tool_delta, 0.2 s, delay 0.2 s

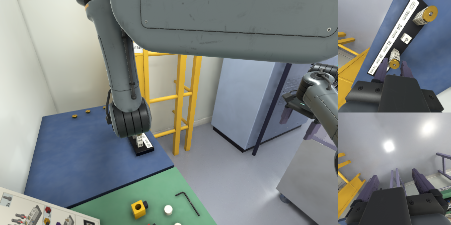R 498 352 518, 0 100 0, 27 0 -96, 94. L -184 417 705, 0 100 0, -63 0 -77, 38. Base. Camera 538, 2 50 87, 100 -3 0

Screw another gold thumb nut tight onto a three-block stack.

R500500500 L500500500500500401500 B500500500
